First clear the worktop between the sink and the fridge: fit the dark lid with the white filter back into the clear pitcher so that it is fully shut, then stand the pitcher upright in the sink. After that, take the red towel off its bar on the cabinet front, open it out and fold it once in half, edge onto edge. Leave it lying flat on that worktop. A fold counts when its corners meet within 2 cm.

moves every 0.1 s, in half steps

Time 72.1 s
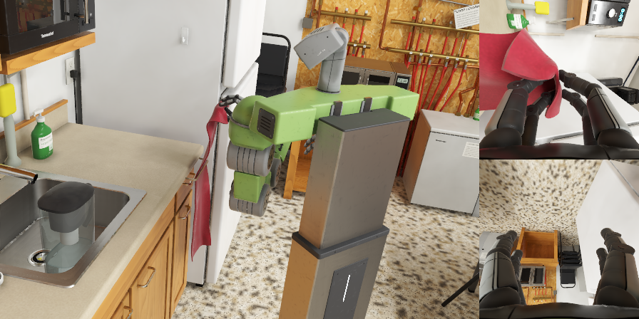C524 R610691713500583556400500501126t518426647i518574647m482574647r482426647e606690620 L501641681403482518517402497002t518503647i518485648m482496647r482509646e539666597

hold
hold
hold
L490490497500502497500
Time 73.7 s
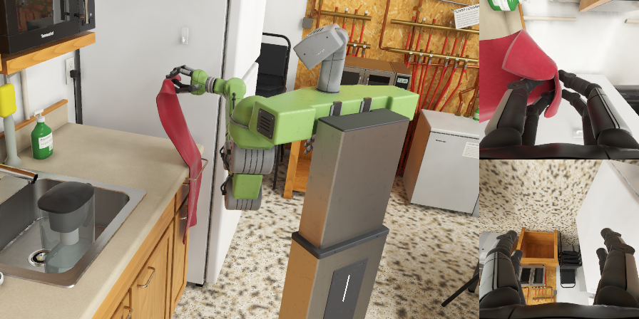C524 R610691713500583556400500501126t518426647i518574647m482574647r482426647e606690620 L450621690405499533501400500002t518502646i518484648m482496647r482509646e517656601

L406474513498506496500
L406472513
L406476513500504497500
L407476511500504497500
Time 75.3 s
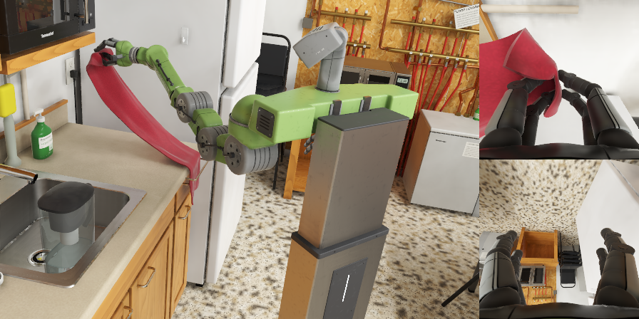C524 R610691713500583556400500501126t518426647i518574647m482574647r482426647e606689620 L380605701409507541494400502002t518502646i518484648m482496647r482509647e479623613

Re499504507 L484496500e486492504
L493498496500502500500e493494502
L498498496e496494499
hold
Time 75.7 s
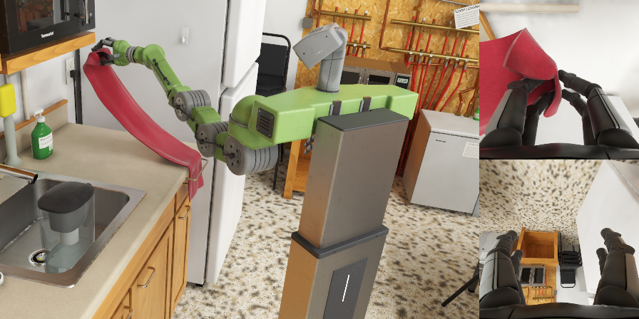C524 R610691713500583556400500501126t518426647i518574647m482574647r482426647e606690621 L378605701409507542494400503002t518502646i518484648m482496647r482509647e477622613

hold
hold
hold
L504500495
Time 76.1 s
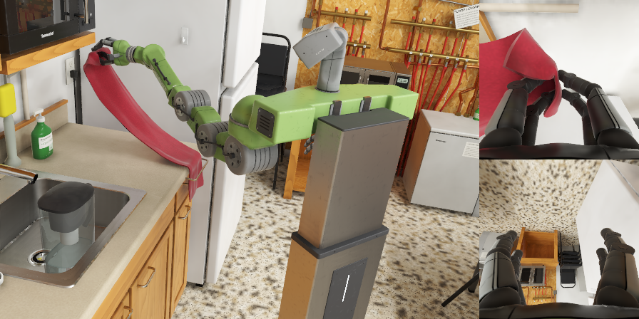C524 R610691713500583556400500501126t518426647i518574647m482574647r482426647e606690620 L378605701409507542494400503002t518502646i518484648m482496647r482509647e477622613

hold
hold
hold
hold
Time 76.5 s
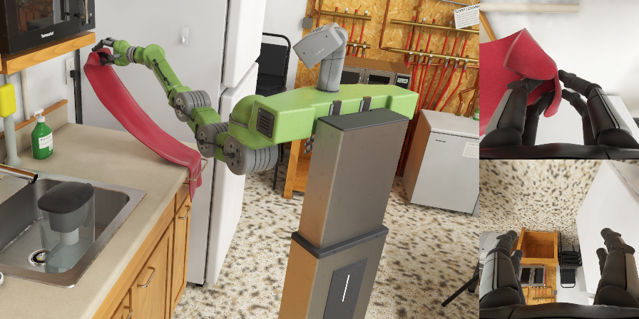C524 R610691713500583556400500501126t518426647i518574647m482574647r482426647e606690620 L379605701409507542494400503002t518502646i518484648m482496647r482509647e477622613

hold
hold
hold
hold
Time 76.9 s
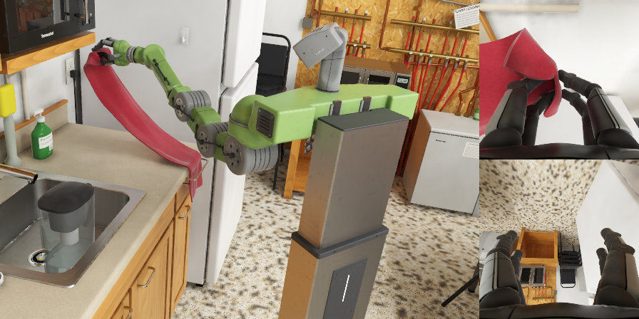C524 R610691713500583556400500501126t518426647i518574647m482574647r482426647e606690620 L379605701409507542494400503002t518502646i518484648m482496647r482509647e477622613

R500488497e499488502 L503488497e499488502
R500472497e499472502 L503472497e499470502
R501456498e500458503 L502456494e500454500
R501446498e501452506 L502448494e500446500
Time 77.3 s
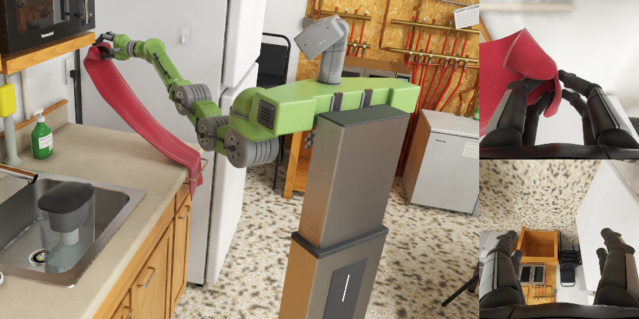C524 R610685713500583556400500501126t518426647i518574647m482574647r482426647e606685621 L379600701409507542494400503002t518502646i518484648m482496647r482509647e477617613

R501444498e499450507 L502444494e499444502
R500450497e499452504 L502448494e499448502
R500454497e499454502 L501456496e499452502
R500458497e500458500 L501458496e499456502
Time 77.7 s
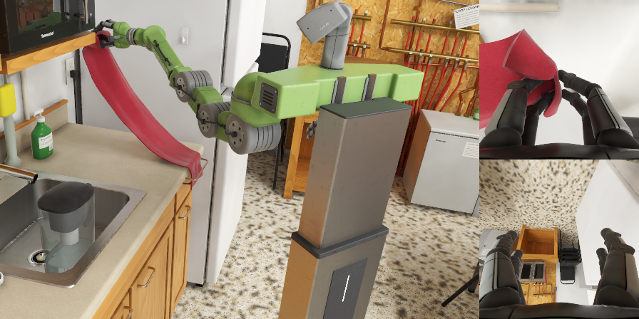C524 R610673713500583556400500501126t518426647i518574647m482574647r482426647e606674621 L379588701409507542494400503002t518502646i518484648m482496647r482509647e477606613

R501468498e500464497 L501468496e499466502
L502484494
hold
hold
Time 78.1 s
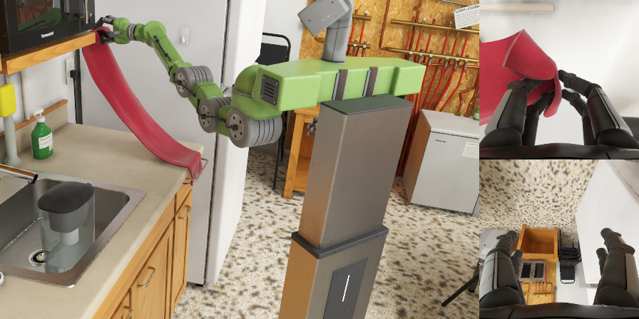C524 R610670713500583556400500501126t518426647i518574647m482574647r482426647e606669620 L379585701409507542494400503002t518502646i518484648m482496647r482509647e477602613

hold
hold
hold
hold
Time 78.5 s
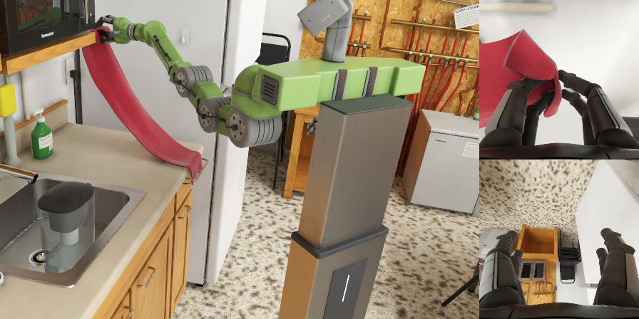C524 R610670713500583556400500501126t518426647i518574647m482574647r482426647e606669620 L379585701409507542494400503002t518502646i518484648m482496647r482509647e477602613

hold
R500494497e499496502 L501494496e499490502
R500482497e499484502 L501482496e499478502
R501466498e499470504 L501466496e499464502
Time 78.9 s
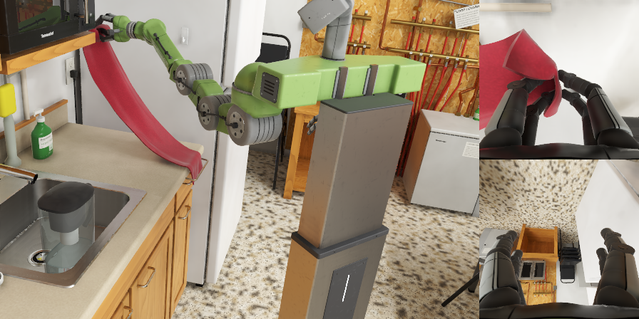C524 R610668713500583556400500501126t518426647i518574647m482574647r482426647e606668620 L378582701409507542494400503002t518502646i518484648m482496647r482509647e477600613

R503454497e501458506 L502454494e499454502
R501448496e501454506 L502448494e499448502
R501452496e499454504 L502452494e499450502
R501458498e499458502 L502458494e499456502
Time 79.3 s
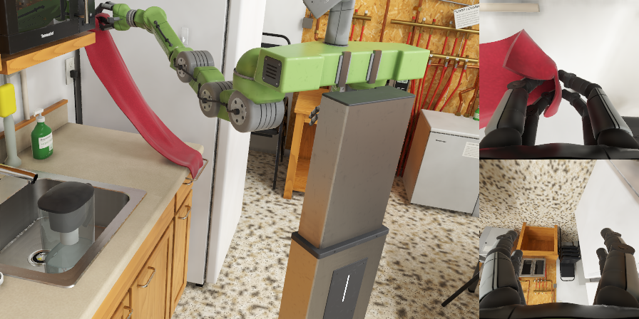C524 R610657713500583556400500501126t518426647i518574647m482574647r482426647e606659621 L379572701409507542494400503002t518502646i518484648m482496647r482509647e477590613

R501470498e500464497 L503470497e500466500
R500486497e500480497 L503486497e499482502
R500496497
hold
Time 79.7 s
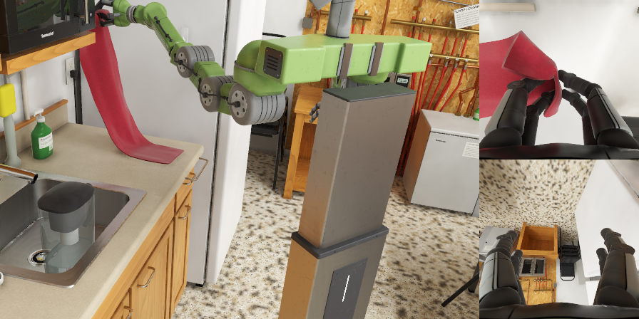C524 R610655713500583556400500501126t518426647i518574647m482574647r482426647e606654620 L379569701409507542494400503002t518502646i518484648m482496647r482509647e477586613

hold
hold
hold
hold
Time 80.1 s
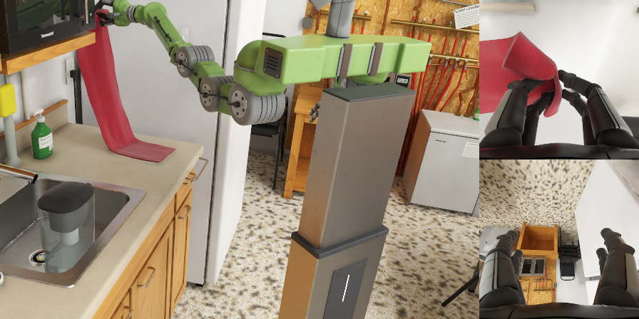C524 R610655713500583556400500501126t518426647i518574647m482574647r482426647e606654620 L379569701409507542494400503002t518502646i518484648m482496647r482509647e477586613

hold
hold
hold
hold
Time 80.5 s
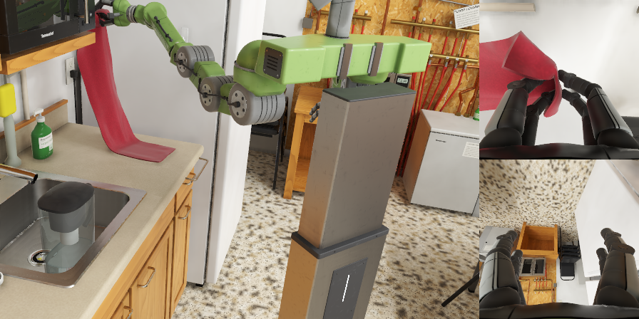C524 R610655713500583556400500501126t518426647i518574647m482574647r482426647e606654620 L379569701409507542494400503002t518502646i518484648m482496647r482509647e477586613

hold
hold
hold
hold
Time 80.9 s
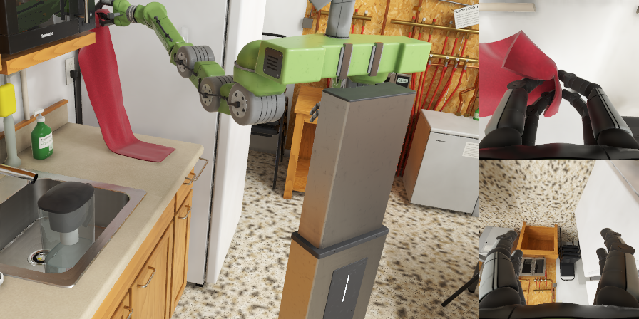C524 R610655713500583556400500501126t518426647i518574647m482574647r482426647e606654620 L379569701409507542494400503002t518502646i518484648m482496647r482509647e477586613

hold
hold
hold
hold
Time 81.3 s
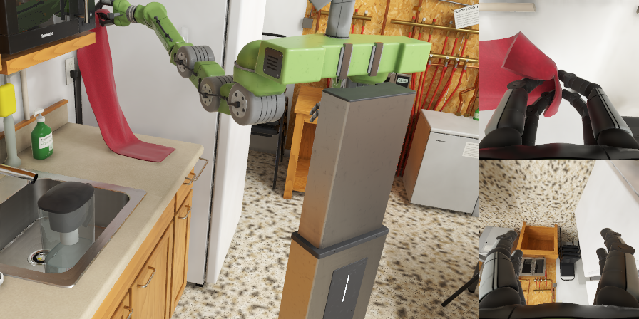C524 R610655713500583556400500501126t518426647i518574647m482574647r482426647e606654620 L379569701409507542494400503002t518502646i518484648m482496647r482509647e477586613

hold
hold
hold
hold
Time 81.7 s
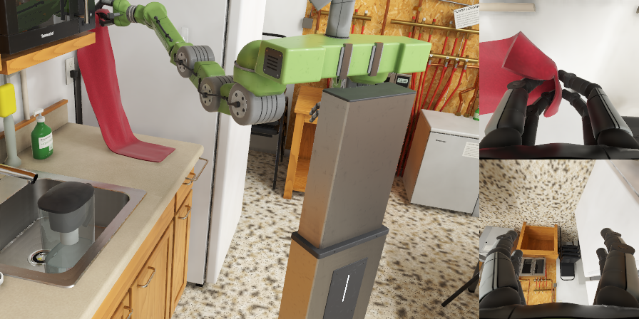C524 R610655713500583556400500501126t518426647i518574647m482574647r482426647e606654620 L379569701409507542494400503002t518502646i518484648m482496647r482509647e477586613

hold
hold
hold
hold
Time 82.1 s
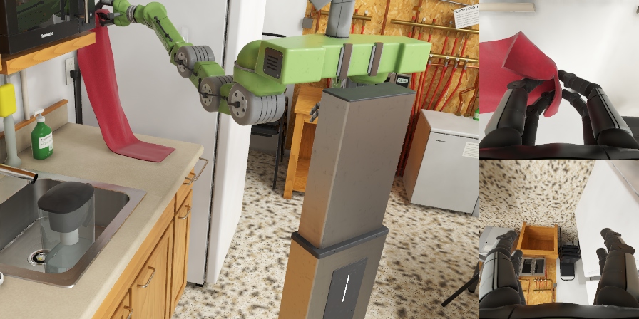C524 R610655713500583556400500501126t518426647i518574647m482574647r482426647e606654620 L379569701409507542494400503002t518502646i518484648m482496647r482509647e477586613

hold
hold
hold
hold
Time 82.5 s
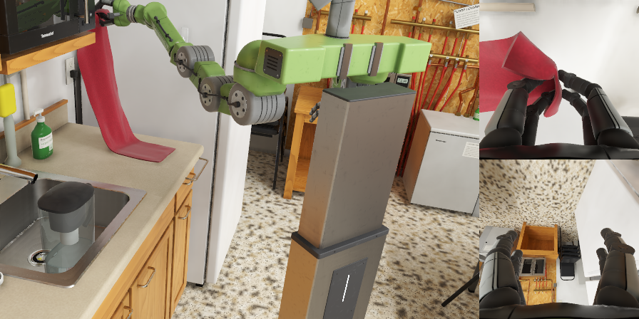C524 R610655713500583556400500501126t518426647i518574647m482574647r482426647e606654620 L379569701409507542494400503002t518502646i518484648m482496647r482509647e477586613

hold
hold
R501500498 L502500494
R501508498 L502508494
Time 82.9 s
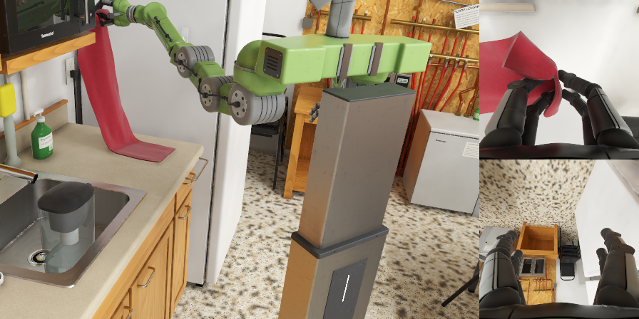C524 R610655713500583556400500501126t518426647i518574647m482574647r482426647e606654620 L379570701409507542494400503002t518502646i518484648m482496647r482509647e477586613

R500524497e499524502 L502524494e499522502
R500540497e500542503 L501538496e499536502
R501548498e499550502 L501552496e499548502
R501552498e500550500 L501550496e500550500
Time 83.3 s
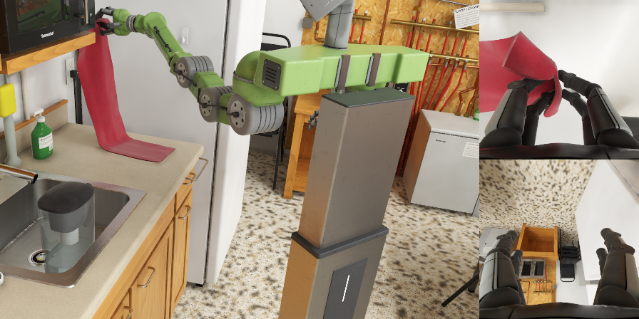C524 R610664713500583556400500501126t518426647i518574647m482574647r482426647e606661620 L379579701409507542494400503002t518502646i518484648m482496647r482509647e477594613

R500548497e499548502 L502548494e499546502
R500542497e500546503 L502544494e499542502
R503540497e500544503 L502540494e499540502
R503538497e500542503 L502536494e499538502
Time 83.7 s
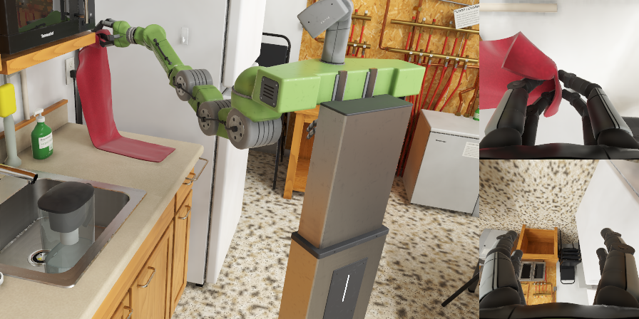C524 R610674713500583556400500501126t518426647i518574647m482574647r482426647e606672620 L379589701409507542494400503002t518502646i518484648m482496647r482509647e477605613

R500528497e499534507 L503528497e499528502
R500514497e499518507 L503514497e499512502
R501502498
hold
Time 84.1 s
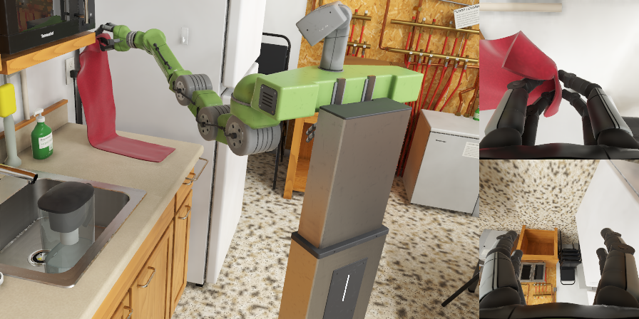C524 R610677713500583556400500501126t518426647i518574647m482574647r482426647e606676620 L379592702409507542494400503002t518502646i518484648m482496647r482509647e477609613

hold
hold
hold
hold
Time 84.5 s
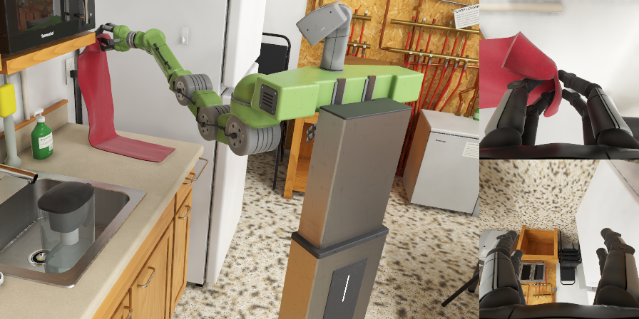C524 R610677713500583556400500501126t518426647i518574647m482574647r482426647e606676620 L379592701409507542494400503002t518502646i518484648m482496647r482509647e477609613

hold
R488498495500498500500t500501500i500499500m500499500r500501500
R471496494500496500500t500507500i500494500m500494500r500506500
R450496492502492501500t500512500i500488500m500488500r500512500
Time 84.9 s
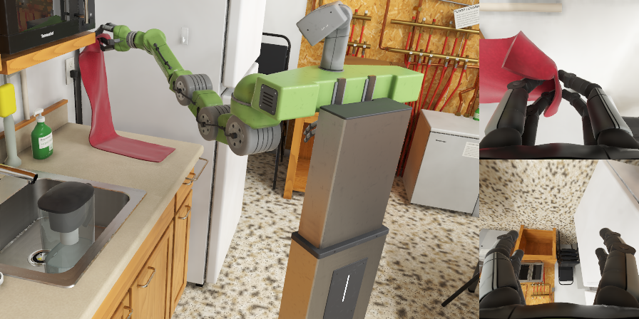C524 R606677712499583556400500499123t518430647i518570647m482570647r482430647e605676620 L379592701409507542494400503002t518502646i518484648m482496647r482509647e477609613

R431494489503488500500t500511500i500489500m500489500r500511500
R411492488503484500500t500509499i500489499m500489499r500511499
R398492488503482503500t500506500i500489500m500489500r500511500
R394492487503482503500t500505500i500489500m500489500r500511500
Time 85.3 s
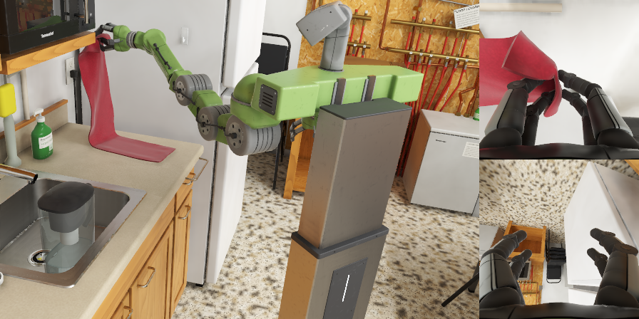C524 R589676710493582557401500489099t518442646i518557647m482557647r482443647e602677619 L379592701409507542494400503002t518502646i518484648m482496647r482509647e477609613

R392490486503482503500t500505500i500488500m500488500r500512500
R394490487503482503500t500507500i500489500m500489500r500511500
R394492487502482501500t500508500i500489500m500489500r500511500
R394492487503482500500t500509500i500495500m500495500r500505500
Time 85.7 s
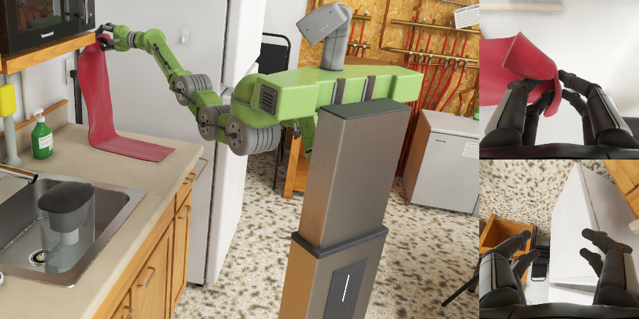C524 R565674708486581557403500476078t518449647i518544647m482544647r482456647e596676621 L379592701409507542494400503002t518502646i518484648m482496647r482509647e477609613

R394492487504482501500t500509500i500495500m500495500r500505500
R394492487503482503500t500509500i500497500m500497500r500503500
R394492487503482503500t500499500i500495500m500495500r500505500
R394494487503482503500t500508499i500483497m500483497r500517497
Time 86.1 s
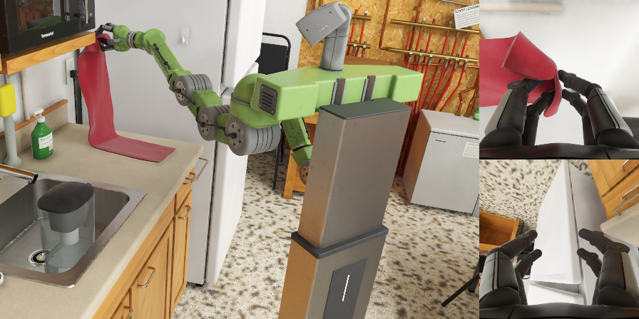C524 R538673705478580556407501463064t518457647i518538647m482538647r482462647e588675624 L378592701409507542494400503002t518502646i518484648m482496647r482509647e477609613

R395498488503482503500t500503500i500499500m500499500r500501500
R395502488503482503500t500510499i500492499m500492499r500508499
R395506488503484503500t500500501i500508501m500508501r500492501
R394510487503486505500t500499500
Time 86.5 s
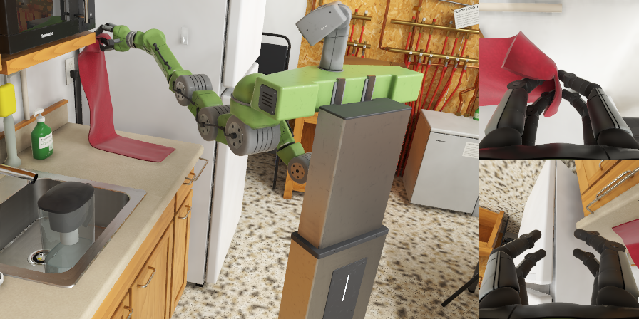C524 R515674702471578555412501452053t518464647i518533646m482533646r482467646e578673627 L378592701409507542494400503002t518502646i518484648m482496647r482509647e477609613

R397514487503486505500
R395514488503486503500
R395514488503486503500
R395514488503486505500
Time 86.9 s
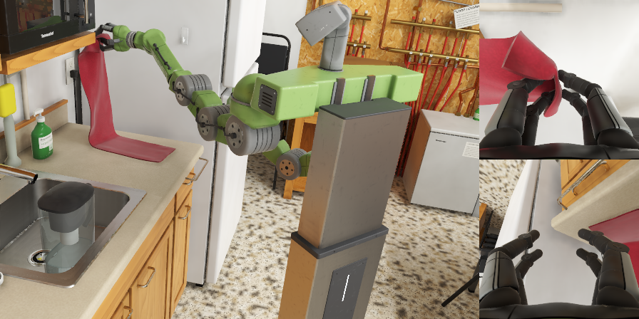C524 R491677699464577553417500444059t518462646i518538646m482538646r482462646e567672628 L378592701409507542494400503002t518502646i518484648m482496647r482509647e477609613

R395514488503486505500 L504498495
R397512490505486504500
R398514488503486503500
R404518490502486504500
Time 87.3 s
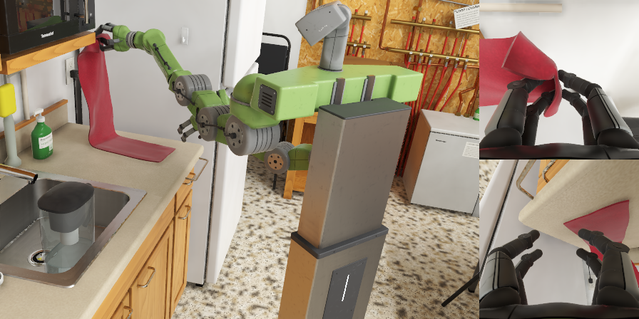C524 R468681696458576551423501436060t518462646i518538646m482538646r482462646e556667629 L378592701409507542494400503002t518502646i518484648m482496647r482509647e477609613

R410520495502488504500
R419526500502492504500
R427530504502494504500
R435534506500494503500
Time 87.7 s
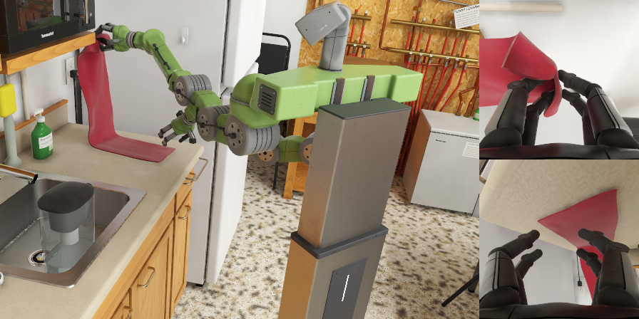C524 R451686696455575549427500432060t518462646i518538646m482538646r482462646e546660631 L378592701409507542494400503002t518502646i518484648m482496647r482509647e477609613

R441536508
R448534509502496501500
R458528507
R472518505
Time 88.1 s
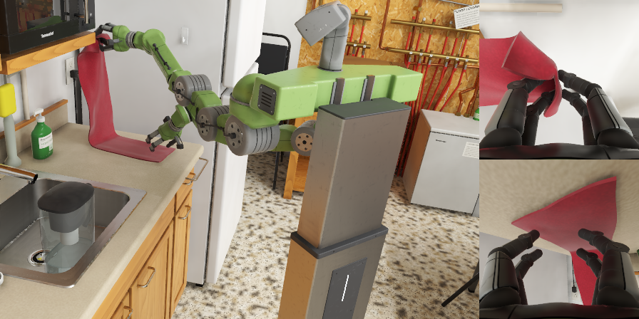C524 R439694697454575548428501430060t518462646i518538646m482538646r482462646e538652633 L378592701409507542494400503002t518502646i518484648m482496647r482509647e477609613

R485510506
R496504505
hold
hold
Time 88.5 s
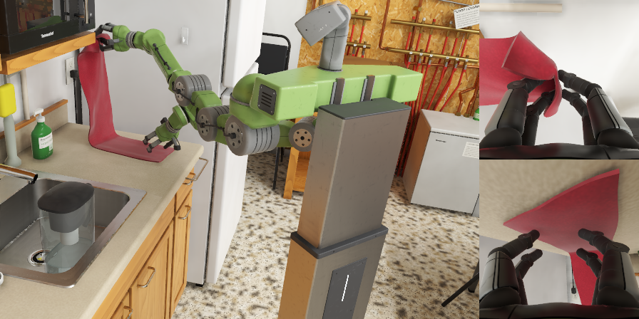C524 R436695698453574548429500430060t518462646i518538646m482538646r482462646e536648634 L378592701409507542494400503002t518502646i518484648m482496647r482509647e477609613

hold
hold
hold
R507498498
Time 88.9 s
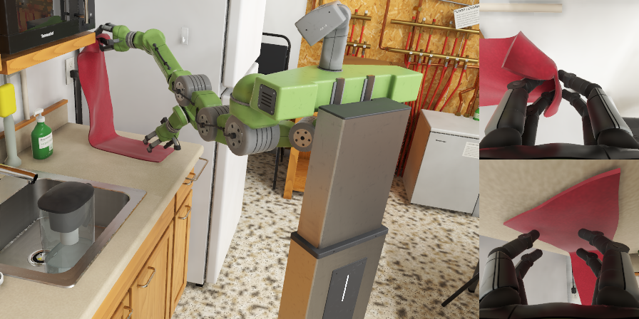C524 R436695698453574548429500430060t518462646i518538646m482538646r482462646e536648634 L378592701409507542494400503002t518502646i518484648m482496647r482509647e477609613

R508496499
hold
R507498501
hold
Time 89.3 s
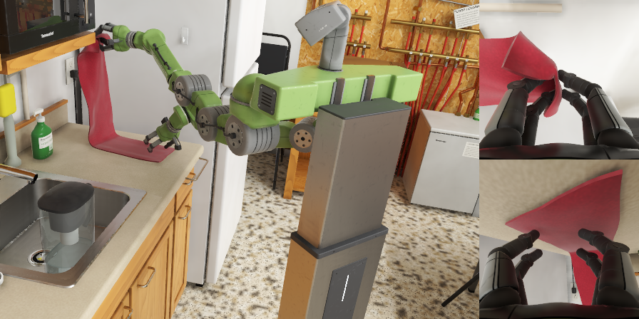C524 R437695698453574548429500430060t518462646i518538646m482538646r482462646e536649634 L378592701409507542494400503002t518502646i518484648m482496647r482509647e477609613

R504498498
R504498498
R504504498
R504510498
R504514498
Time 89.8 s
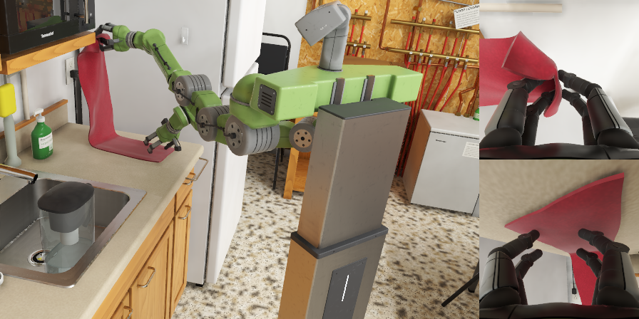C524 R437696698453574548428500430060t518462646i518538646m482538646r482462646e536649634 L378592701409507542494400503002t518502646i518484648m482496647r482509647e477609613

R505516497
R507510498
R510506498500498500500
R515506494
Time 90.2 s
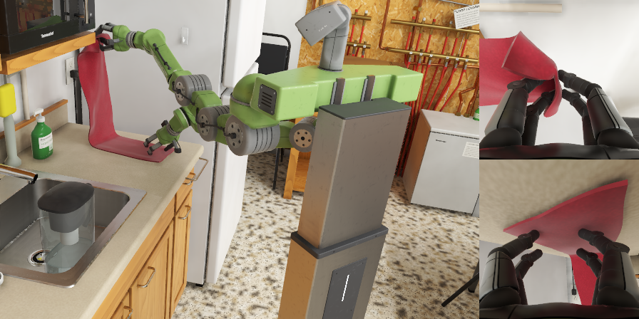C524 R437698698453574548429500430060t518462646i518538646m482538646r482462646e536650634 L378592701409507542494400502002t518502646i518484648m482496647r482509647e477609613

R525506492500498500500
R536506488500496500500
R543506486498494499500
R546506486498494499500
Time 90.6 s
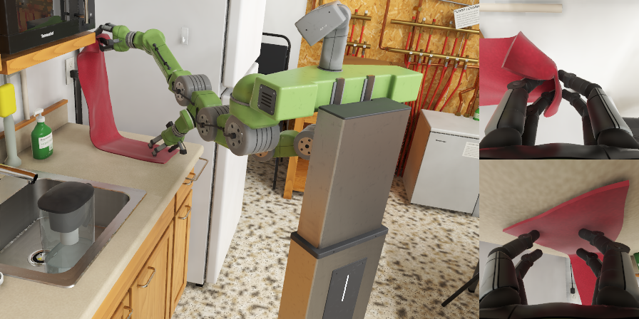C524 R442698696451574546431500428060t518462646i518538646m482538646r482462646e542659632 L378592701409507542494400503002t518502646i518484648m482496647r482509647e477609613

R546508486500494500500
R544508485500494500500t501499501
R544508485500494497500
R543508486500494497500
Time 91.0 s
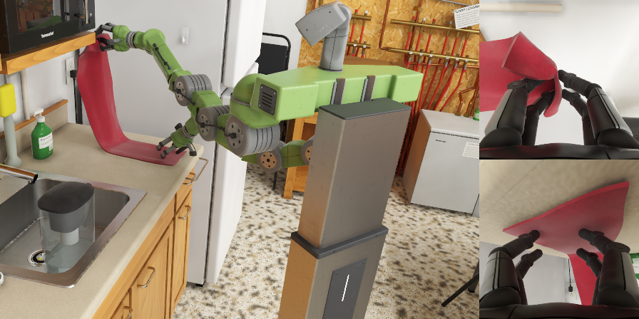C524 R450698693449573545434499425060t518463647i518538646m482538646r482462646e550667630 L378592701409507542494400503002t518502646i518484648m482496647r482509647e477609613

R539508488498496499500
R529510490498496499500i500499501
R521508494t500498500
hold
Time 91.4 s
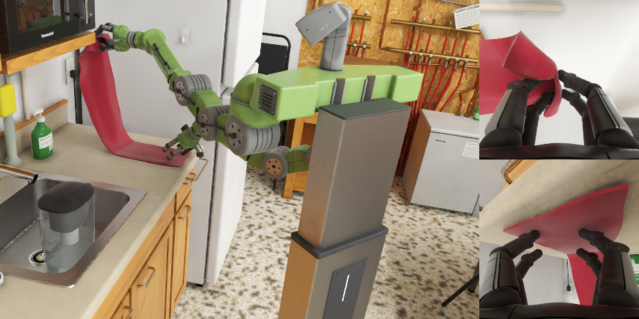C524 R456698691448574543437500423060t518463647i518539647m482538646r482462646e555671628 L378592701409507542494400503002t518502646i518484648m482496647r482509647e477609613

R507510498i500499500
hold
hold
Ri500499500
